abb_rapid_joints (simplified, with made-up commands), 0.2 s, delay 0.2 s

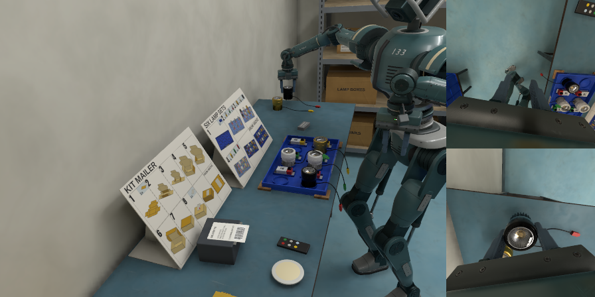R joints 82 99 -111 58 -72 66 -119, 198 -747 885, 0 0 -100, -96 28 0, 58. L joints 71 85 -59 132 -83 101 92, 310 335 1058, 0 0 -100, 70 -71 0, 39. Torso joints 438. Base. Camera 968 1135 1605, -16 -87 -47, -97 23 -10
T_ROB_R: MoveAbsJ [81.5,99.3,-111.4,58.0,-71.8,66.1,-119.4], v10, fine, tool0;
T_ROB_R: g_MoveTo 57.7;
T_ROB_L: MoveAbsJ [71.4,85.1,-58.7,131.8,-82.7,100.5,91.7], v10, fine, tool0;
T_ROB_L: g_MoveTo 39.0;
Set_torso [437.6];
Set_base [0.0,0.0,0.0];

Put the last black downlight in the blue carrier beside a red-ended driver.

T_ROB_R: MoveAbsJ [82.3,111.7,-96.5,74.6,-83.5,77.8,-112.0], v400, fine, tool0;
T_ROB_R: g_MoveTo 51.8;
T_ROB_L: MoveAbsJ [71.5,85.1,-58.6,131.8,-82.6,100.7,91.6], v10, fine, tool0;
Set_torso [436.5];
Set_base [0.2,0.0,0.0];
